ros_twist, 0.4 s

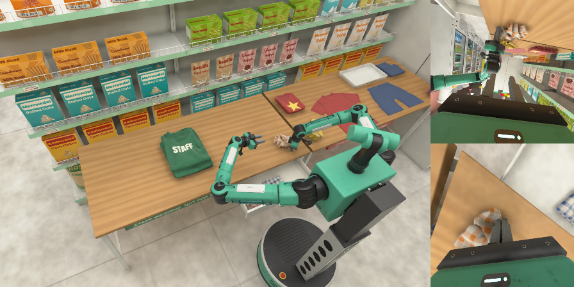R 542 -140 813, 3 -2 -100, -71 70 -4, 2. L 581 130 1016, 1 -97 -26, 100 1 0, 30. Base. Camera -305 938 2359, 56 -30 -77, -42 -90 4

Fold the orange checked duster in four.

right_twist: {linear: {x: 0.005, y: -0.005, z: 0.000}, angular: {x: 0.00, y: 0.00, z: 0.00}}
right_gripper: {position: 0.000}
left_twist: {linear: {x: 0.000, y: 0.000, z: 0.000}, angular: {x: 0.00, y: 0.00, z: 0.00}}
left_gripper: {position: 0.030}
cmd_vel: {linear: {x: 0.000, y: 0.000}, angular: {z: 0.000}}
